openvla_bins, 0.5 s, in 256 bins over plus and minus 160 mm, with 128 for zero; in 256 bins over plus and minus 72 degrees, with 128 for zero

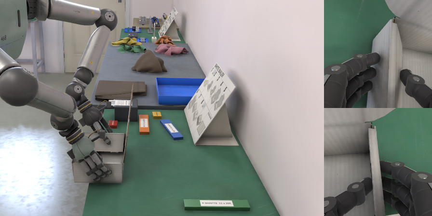R -204 224 1439, 56 80 21, 0 25 -97, 3, tips 0 -14 141, 23 8 146, 0 7 145, -23 6 145. L -218 128 1679, 56 83 5, 6 2 -100, 32, tips 0 40 145, 23 -6 147, 0 -10 147, -23 -14 147. Base. Camera 758, 4 -94 -35

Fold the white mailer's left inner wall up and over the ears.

128 128 128 128 128 128 0 128 128 128 128 128 128 128 128 128 128 128 128 128 126 129 113 128 127 0 128 106 122 128 137 123 128 144 123 128 145 122 128 128 128
